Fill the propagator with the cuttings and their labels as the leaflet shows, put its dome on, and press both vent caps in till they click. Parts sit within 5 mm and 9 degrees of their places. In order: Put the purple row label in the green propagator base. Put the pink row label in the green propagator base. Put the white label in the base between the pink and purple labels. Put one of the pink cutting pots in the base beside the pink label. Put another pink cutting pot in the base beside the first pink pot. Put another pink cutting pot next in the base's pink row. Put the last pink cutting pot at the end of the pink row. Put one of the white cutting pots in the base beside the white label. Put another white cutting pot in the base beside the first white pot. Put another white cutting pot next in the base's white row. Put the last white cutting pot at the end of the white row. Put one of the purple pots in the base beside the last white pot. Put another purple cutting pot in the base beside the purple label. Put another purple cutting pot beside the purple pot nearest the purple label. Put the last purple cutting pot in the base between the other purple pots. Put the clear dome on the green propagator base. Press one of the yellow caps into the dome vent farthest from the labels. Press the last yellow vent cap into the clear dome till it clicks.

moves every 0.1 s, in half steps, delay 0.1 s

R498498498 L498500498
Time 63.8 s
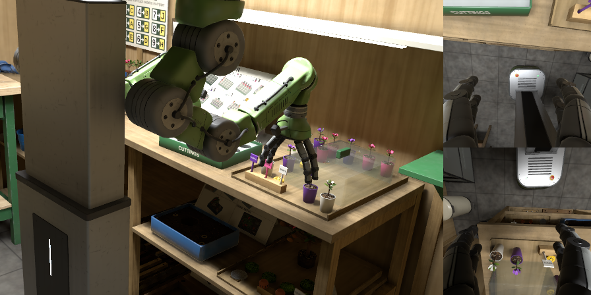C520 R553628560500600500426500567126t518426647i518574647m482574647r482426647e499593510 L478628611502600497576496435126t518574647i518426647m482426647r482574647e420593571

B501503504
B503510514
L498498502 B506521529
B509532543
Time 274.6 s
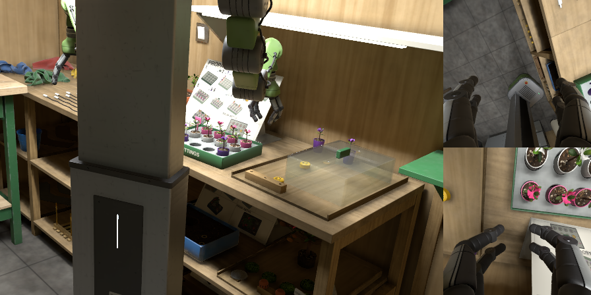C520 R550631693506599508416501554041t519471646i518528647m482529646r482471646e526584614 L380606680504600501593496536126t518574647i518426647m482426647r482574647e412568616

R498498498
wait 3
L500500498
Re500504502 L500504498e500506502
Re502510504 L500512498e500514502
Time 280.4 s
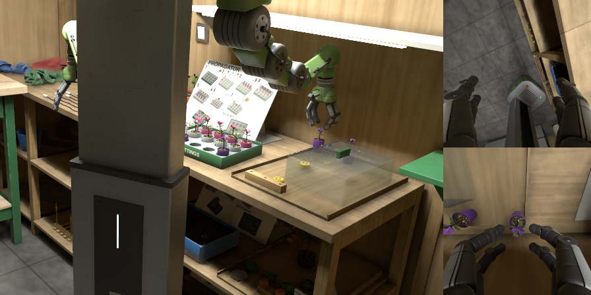C520 R605634698509599509430500572041t519471646i518528647m482529646r482471646e555579627 L381629680504600501593496536126t518574647i518426647m482426647r482574647e412592616

hold
hold
R498502498
R498508500
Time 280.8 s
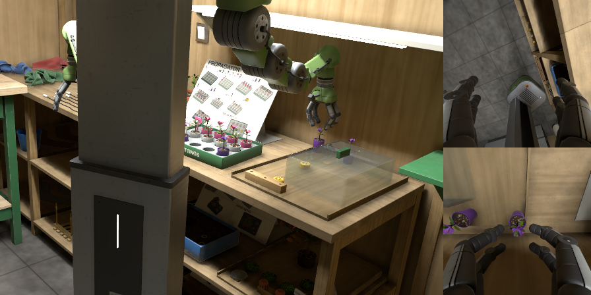C520 R605634698510599509430500572041t519471646i518528647m482529646r482471646e555579627 L381629680504600501593496536126t518574647i518426647m482426647r482574647e412592616

R496516500
R496522498
R498530498
R500536496
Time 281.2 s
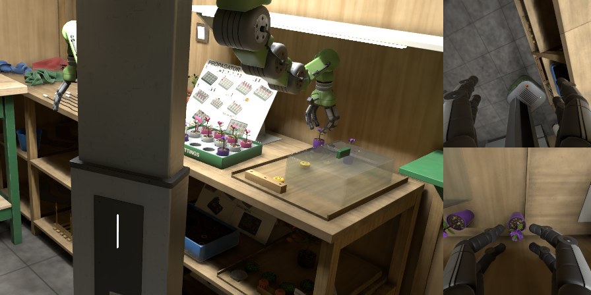C520 R604638698510599509430500572041t519471646i518528647m482529646r482471646e554579627 L381629680504600501593496536126t518574647i518426647m482426647r482574647e412592616

R500538498
R498538496
R498532496
R498526496502500500500
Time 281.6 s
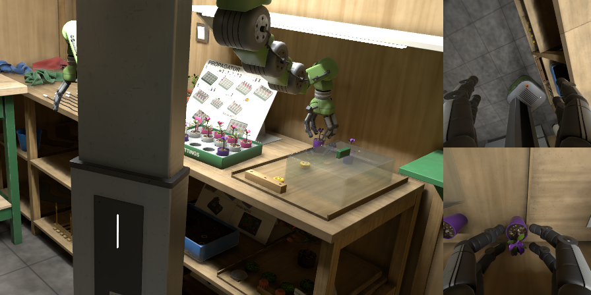C520 R605646698510599509430500572041t519471646i518528647m482529646r482471646e555579627 L381629680504600501593496536126t518574647i518426647m482426647r482574647e412592616

R498520498
R500512498
hold
hold
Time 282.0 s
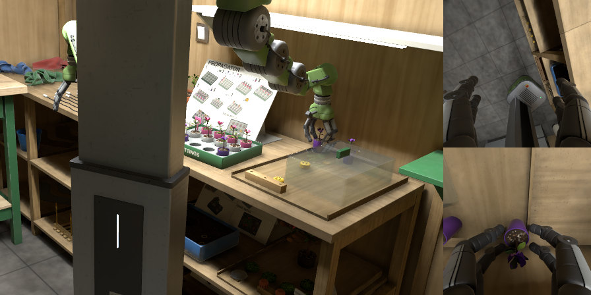C520 R605650698509599510430500572041t519471646i518528647m482529646r482471646e555579627 L381629680504600501593496536126t518574647i518426647m482426647r482574647e412592616

R498498498
hold
Rt500505500i500494500m500495500r500505500
Rt500511500i500488500m500489500r500511500
Rt500512500i500488500m500488500r500512500
Rt500511500i500493500m500488500r500512500
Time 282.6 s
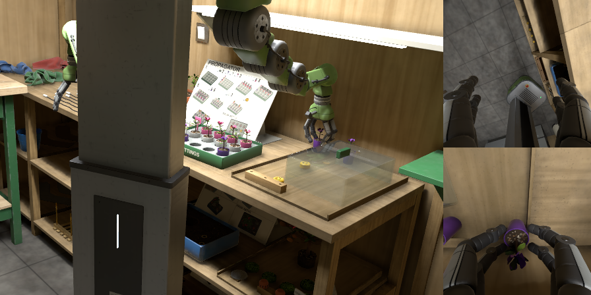C520 R605650698509599510430500572031t519476647i518523647m482525647r482475646e555579627 L381629680504600501593496536126t518574647i518426647m482426647r482574647e412592616

Rt500501499i500497499m500498499r500501499
Rt500504498i500490496m500492497r500507497
Rt499508496i500484494m500485494r500513495
Rt499512495i500482493m500483493r500517493
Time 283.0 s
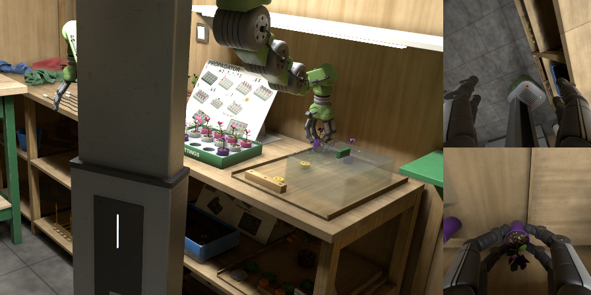C520 R605650698509599510430500572023t519481647i518519647m482520647r482480647e555579627 L381629680504600501593496536126t518574647i518426647m482426647r482574647e412592616

Ri500484494
Rt500511496m500486495r500516494
hold
hold
hold
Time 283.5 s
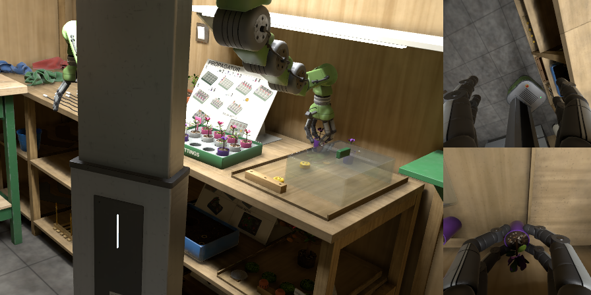C520 R605650698509599510430500572020t519482646i518518646m482519646r482481646e555579627 L381629680504600501593496536126t518574647i518426647m482426647r482574647e412592616

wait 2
R496496496
hold
R498498496
hold
R498496498
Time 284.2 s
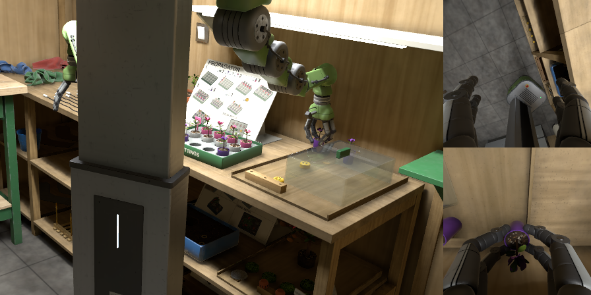C520 R604650698510599510430500572020t519482646i518518646m482519646r482481646e555580627 L381629680504600501593496536126t518574647i518426647m482426647r482574647e412592616

R498486496
R498472496
R498454496
R494440496
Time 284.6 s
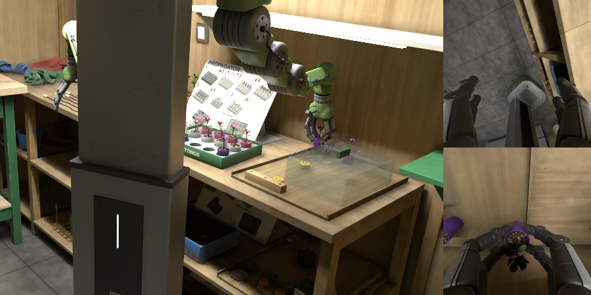C520 R604648698509599510430499572020t519482646i518518646m482519646r482481646e554581627 L381629680503600501593497536126t518574647i518426647m482426647r482574647e412592616

R474436492
R450440487
R428458483
R414474483
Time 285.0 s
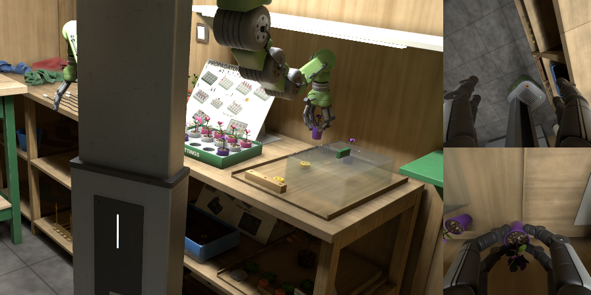C520 R600636697510599510430499572020t519482646i518518646m482519646r482481646e551585625 L381629680503600501593497536126t518574647i518426647m482426647r482574647e412592616

R408484481
R408482483498498502500
R408482481
R408482481498498502500
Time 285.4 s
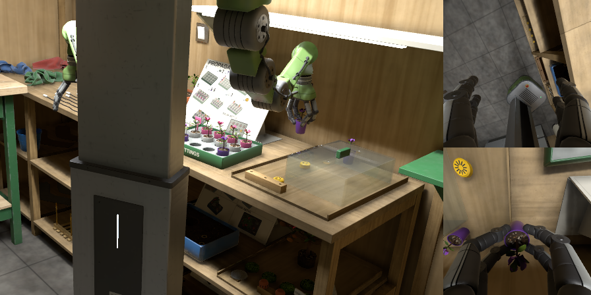C520 R582631693510599511430499571020t519482646i518518646m482519646r482481646e541594621 L381629680504600501593497536126t518574647i518426647m482426647r482574647e412592616

R410486481498498502500
R410488481498496502500
R410490483
R406492483
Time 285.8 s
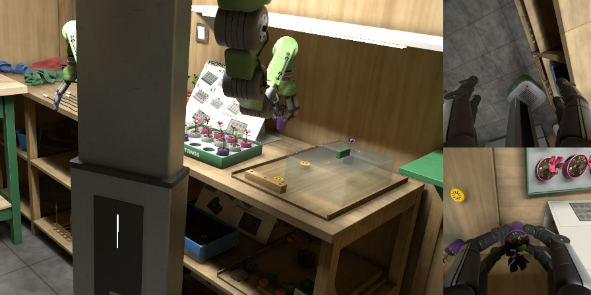C520 R563628690509599511429499570019t519482646i518518646m482519646r482481646e532598616 L381629680503600501593497536126t518574647i518426647m482426647r482574647e412592616

R406494483498498500500
R406498481498496500500
R406498481
R406500481498498502500
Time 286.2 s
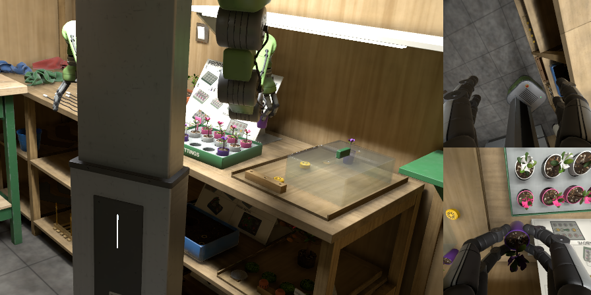C520 R544627687509599510427500569019t519482646i518518646m482518646r482481646e523601612 L380629680504600501593497536126t518574647i518426647m482426647r482574647e412592616

R408502483500498502500
R410504483500496502500
R412502483
R412500483
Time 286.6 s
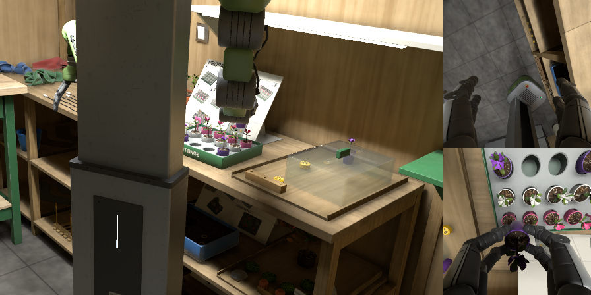C520 R525627683509599511426499568019t519483646i518518646m482518646r482481646e515601607 L380629680504600501593496536126t518574647i518426647m482426647r482574647e412592616

R412498483498498502500
R412498481498496502500
R410498481
R412502481
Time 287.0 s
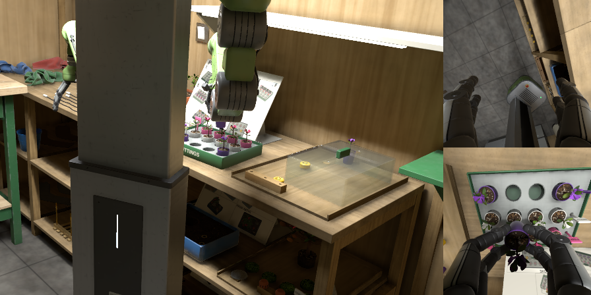C520 R507627680508599510425500566019t519483646i518518646m482518646r482481646e509600604 L380629680504600501593496536126t518574647i518426647m482426647r482574647e412592616

R422522483
R438544487
R464556494
R484556496502500500500
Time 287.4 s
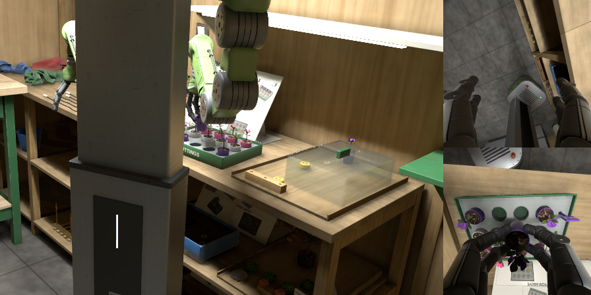C520 R490632677508599510425500566019t519483646i518518646m482518646r482481646e503603603 L380629680504600501593496536126t518574647i518426647m482426647r482574647e412592616

R496546498
R498534498
R500516498
R500504496
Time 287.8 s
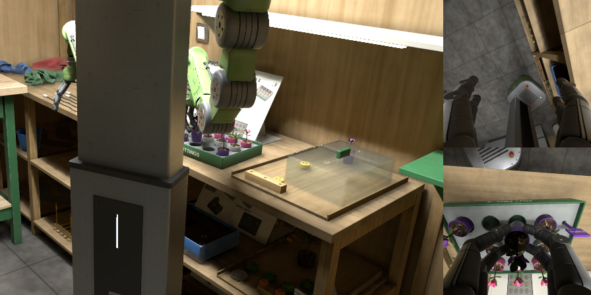C520 R488642677509599510425500566019t519483646i518518646m482518646r482481646e503609601 L380629680504600501593496536126t518574647i518426647m482426647r482574647e412592616

hold
hold
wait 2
R504500498i501484494m501486495r501515495
hold
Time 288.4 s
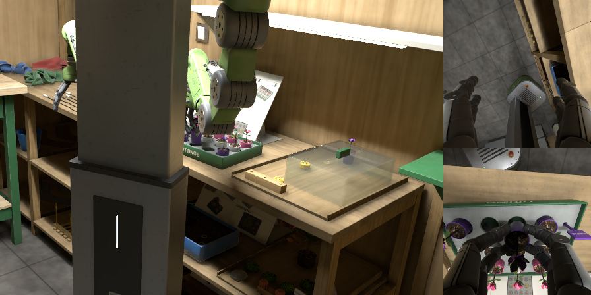C520 R488642677508599510425500566019t519483646i518518646m482518646r482481646e503609601 L380629680504600501593496536126t518574647i518426647m482426647r482574647e412592616

R504498498
R502498498
hold
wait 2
R500502498
